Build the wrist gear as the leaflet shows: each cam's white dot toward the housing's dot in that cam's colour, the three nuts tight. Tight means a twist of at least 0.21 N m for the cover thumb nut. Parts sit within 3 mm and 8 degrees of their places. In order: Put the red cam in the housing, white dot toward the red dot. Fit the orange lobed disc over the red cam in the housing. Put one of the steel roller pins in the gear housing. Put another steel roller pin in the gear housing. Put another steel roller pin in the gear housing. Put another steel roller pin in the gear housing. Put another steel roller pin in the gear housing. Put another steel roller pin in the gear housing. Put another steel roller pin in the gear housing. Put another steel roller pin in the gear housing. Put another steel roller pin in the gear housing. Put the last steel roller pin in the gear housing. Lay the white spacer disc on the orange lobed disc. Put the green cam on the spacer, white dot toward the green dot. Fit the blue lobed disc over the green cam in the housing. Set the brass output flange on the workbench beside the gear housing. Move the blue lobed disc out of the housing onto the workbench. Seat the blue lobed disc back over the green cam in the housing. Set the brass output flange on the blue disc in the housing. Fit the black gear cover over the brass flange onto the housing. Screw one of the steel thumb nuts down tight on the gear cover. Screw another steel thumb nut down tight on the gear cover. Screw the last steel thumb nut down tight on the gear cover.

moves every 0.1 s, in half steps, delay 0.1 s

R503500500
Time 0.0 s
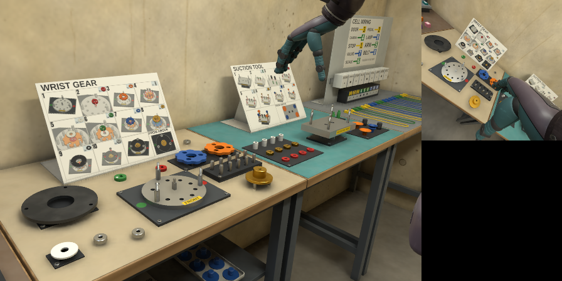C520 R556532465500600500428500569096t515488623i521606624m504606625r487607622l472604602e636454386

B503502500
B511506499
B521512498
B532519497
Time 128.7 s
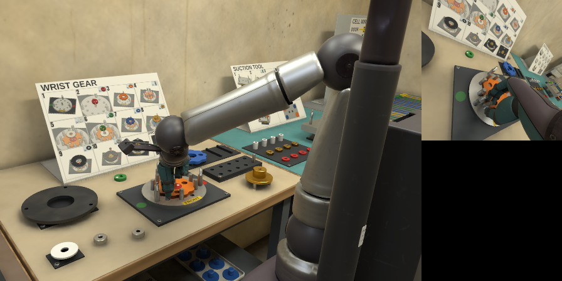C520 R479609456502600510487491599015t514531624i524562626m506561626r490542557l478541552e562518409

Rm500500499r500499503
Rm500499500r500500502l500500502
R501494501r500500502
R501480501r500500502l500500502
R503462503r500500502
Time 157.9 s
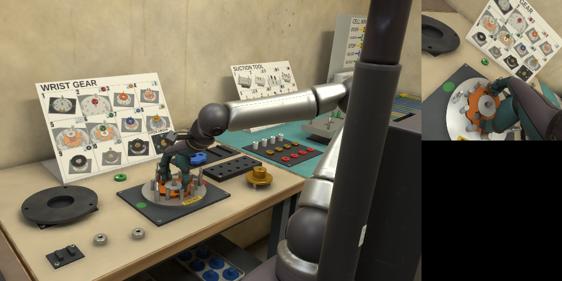C520 R482610471496600501432496573063t515506625i524584626m507584625r490540566l478539558e592544463

R472422514m500499500
R439434529499500499500
R408460546e405484523
R385484557499500496500t500501500e379492534
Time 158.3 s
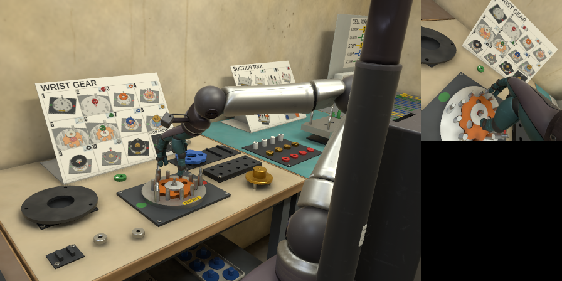C520 R478599473496600501432496574060t515509625i524584626m506584625r490540566l479539560e589543463

R375494564e371506540
R372498564e368516540
R374502563501500499500e370528538
R388522557501500499500e382536537
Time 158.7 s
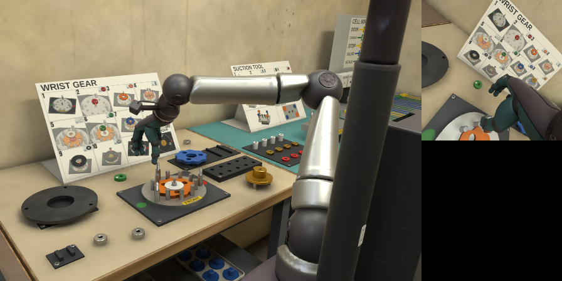C520 R458597483498600500432499574060t515510625i524584626m506584625r490540566l479539560e569543469

R406548547e401542533
R439570532501502499500e432540528
R466576517
R486558506
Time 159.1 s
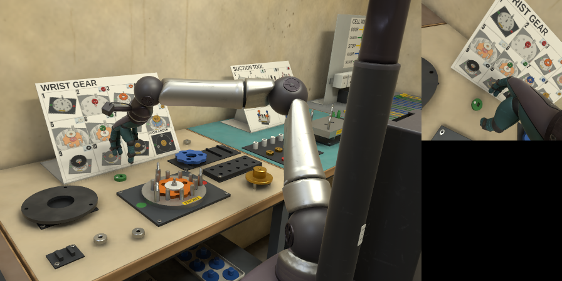C520 R442603492500600500432500574059t515510625i524584626m506584625r490540566l479539560e552549475

hold
hold
hold
R503500500
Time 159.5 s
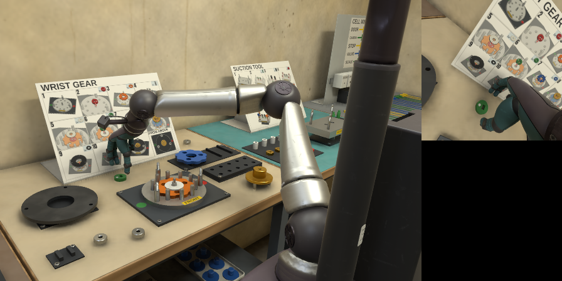C520 R440610493500600500433500574059t515510625i524584626m506584625r490540566l479539560e549551476

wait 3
R503498500
hold
hold
R501512496t500504500i500496500m500495500
R500524494
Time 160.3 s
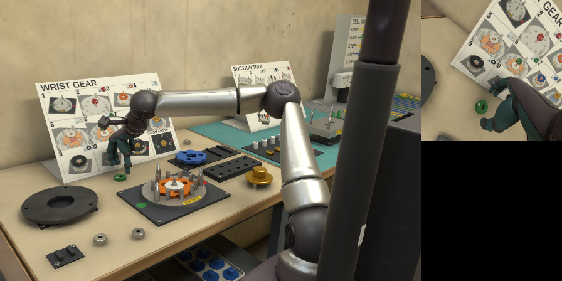C520 R440610493500600500433500574059t515510625i524584626m506584625r490540566l479539560e549551476

R500536494t500504500i500495500m500495500
R500536497i500499500m500499500
R501528499t500507499i499497499m500497499r500501499l500500498
R503520500t500501500i500498500m500499500r499500500l500501500
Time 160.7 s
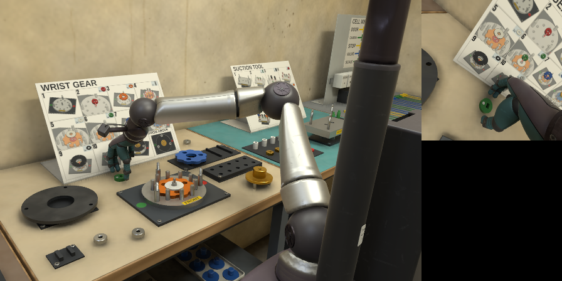C520 R440616492500600500433500574050t515514625i524580626m506579625r490540566l479539560e549552477

Rt500505500i500496500m500497500r500500499l500500499
Rt500498500i500501500m500501500r500500501l500500501
R501500499i500501500m500501500
hold
Rt500498500
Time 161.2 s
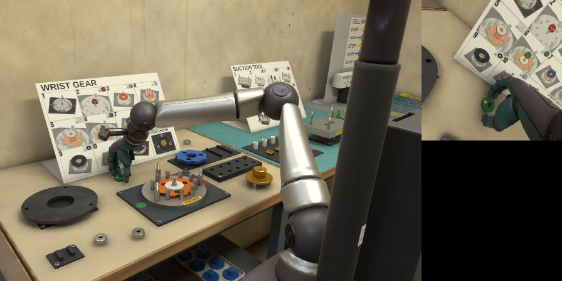C520 R440618492500600500433500574047t515516624i524578625m506578625r490540566l479539560e549553477

hold
Rt500504500i500495500m500495500
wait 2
Rt500504500i500495500m500495500
Rt500504500i500495500
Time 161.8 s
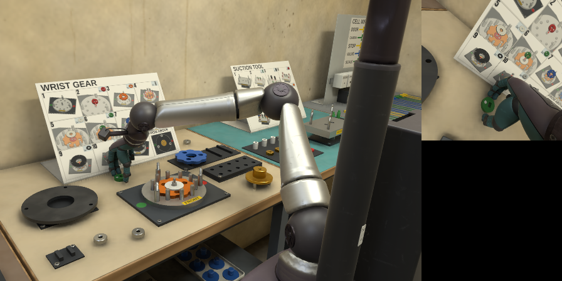C520 R440618492500600500433500574041t515518624i524574625m506574625r490540566l479539560e548553477

Ri500495500m500496500
Rt500504500i500494500m500495500
Rt500505500i500494500
Ri500494500m500495500
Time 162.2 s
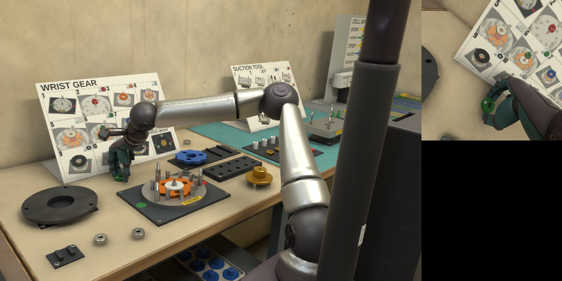C520 R440618492500600500433500574034t515521624i524570626m506569625r490540566l479539560e548553477

Rt500499500i500493500m500501500
Rt500505499i499496499m500498499
R503500497499498499500t501512498i499494498m500495498r500500498l500500498
Rt502519496i498491497m500492497r500500497l501500497e499510507
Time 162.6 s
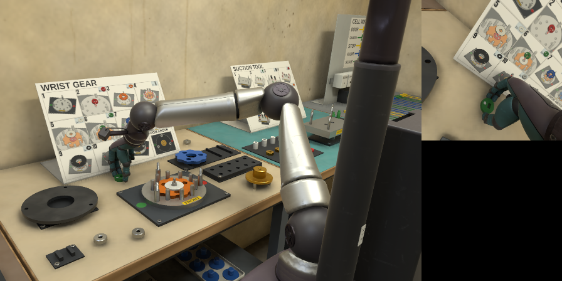C520 R440617492499600500433499574032t515521625i524568627m506567625r490540566l479539560e548553477

Rt502519495i499490497
Ri499489497m499491497r500500497l501501497
Rr500500497
R501498499i498489497l500500498
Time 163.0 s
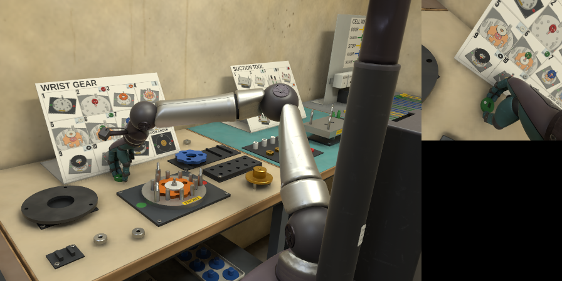C520 R440618492500600500432500574029t515523624i524568626m506566625r490540563l479539557e549554478

R501484499t501518496r500500497l500500498
R501464499
R506438497m500493498r500501497l500501498
R511418494e514476483
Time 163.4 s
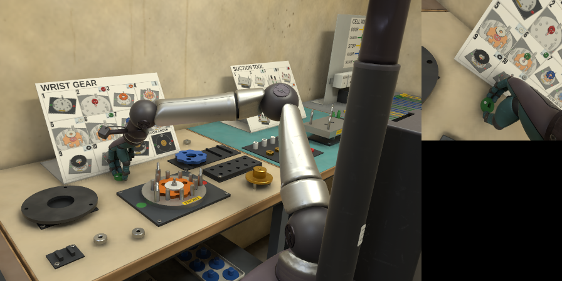C520 R440616492500600500432500574028t515523624i524567626m506565625r490540560l479540554e549553477

R527404488e528470480
R545406478r499501498l500501498e545464475
R574430464e570460471
R595462451e591462467
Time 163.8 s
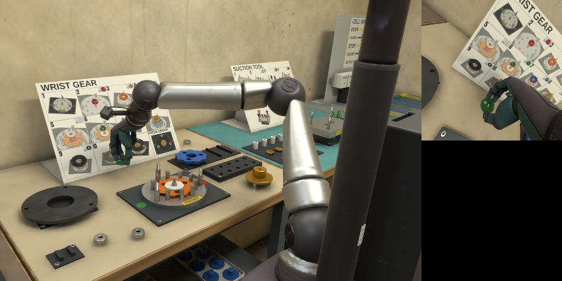C520 R443602490500600500432500574028t515523624i524567626m506565625r490541557l479541552e553548474

R608486444r500502499e604468466
R614496442e609474463
R614500442e609482463
R614502442e608492464
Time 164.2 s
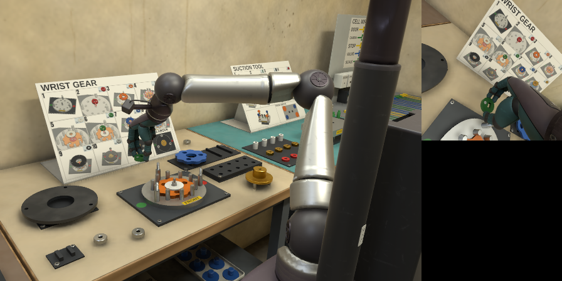C520 R459597482500600500432500574028t515523624i524567626m506565625r490543556l478541551e569542468

R604508446499498499500
R591514453
R565528467
R541536479
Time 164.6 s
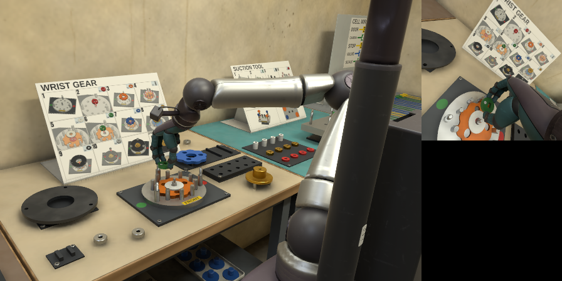C520 R477598473500600500432500573028t515523624i524567626m506565625r490543556l478541551e586541463

R520532489
hold
hold
hold
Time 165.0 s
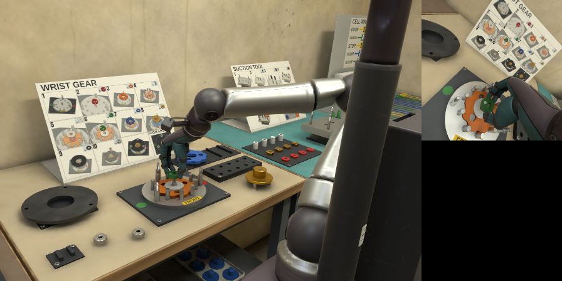C520 R482603471500600500432500573028t515523624i524567626m506565625r490543556l478541551e591542461

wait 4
R499498499
hold
hold
hold
R501500499
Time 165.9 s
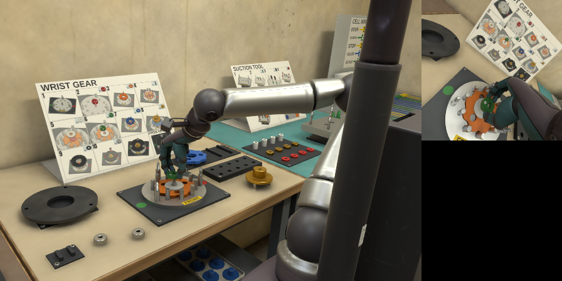C520 R481603471500600500432501573028t515523624i524567626m506565625r490543556l478541551e590542462

R501502499503502500500
R503504497506504500500
R503506497
R501508499
R501510499501502501500
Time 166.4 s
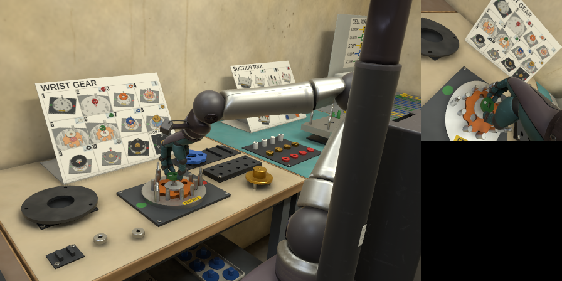C520 R482604471500600502433499574028t515523624i524567626m506565625r490543556l478541551e590541460

R501512499
R501514499
R501514499
R500510500
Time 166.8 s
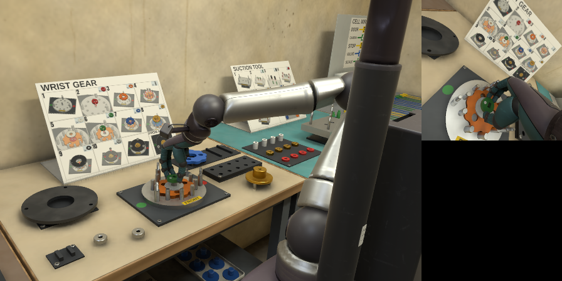C520 R482606471500600502433498574028t515523624i524567626m506565625r490543556l478541551e590541460

R500506500
hold
R501502499
hold
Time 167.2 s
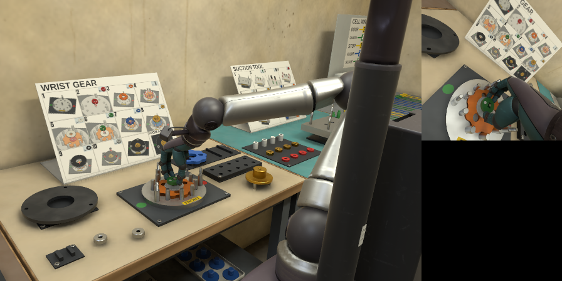C520 R481607471500600502433498575028t515523624i524567626m506565625r490543556l478541551e589540460

R503502497
hold
R503502500
R501504499
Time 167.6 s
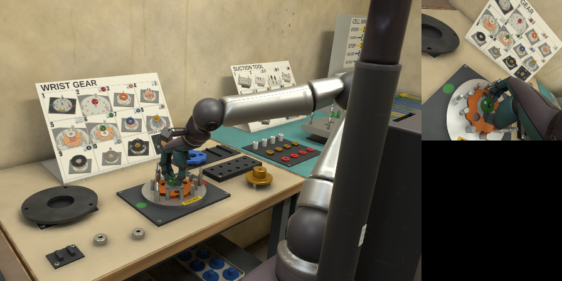C520 R482608471500600502433498575028t515523624i524567626m506565625r490543556l478541551e589540460

R501506499
R501510499
R501510499
hold
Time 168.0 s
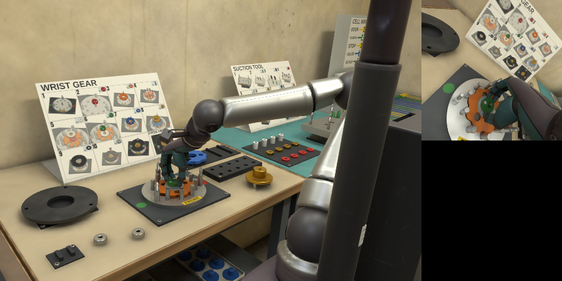C520 R482609471500600502433498575028t515523624i524567626m506565625r490543556l478541551e589540460

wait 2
Rt501513497i498491498m501494498
Rt500505499i499497499m500498499
Rt500499500i500501500m500501500
Rt500497500i500503500m499503500
Rt500495500i500505500m500505500
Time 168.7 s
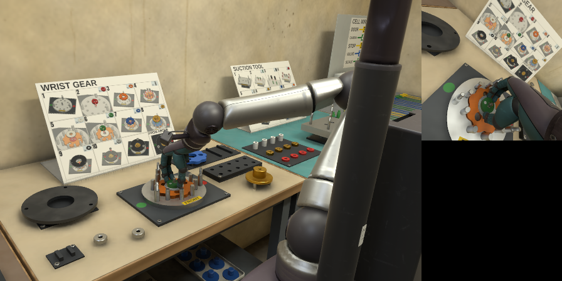C520 R482609471500600502433498574030t514522624i524568626m506566625r490543556l478541551e589540460

Rt500492500i500510500m500511500r500498504l500500503
R500498500t500495500i500507500m501509500r500499503l500499503
Rt501499500m501505500r500498507l501498506e499504507
Ri499500500r500499504l500499504
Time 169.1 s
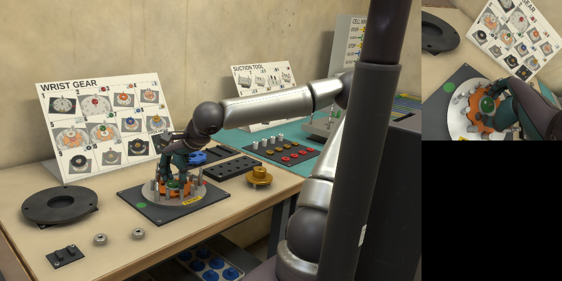C520 R482610471500600502433498574046t514515624i524577626m506576625r490542559l478541553e589540460

Rr500500504l500500503
Rr500500502l500500502
Rr500500502
R501496499r500500502
R501480499r500500502l500500501
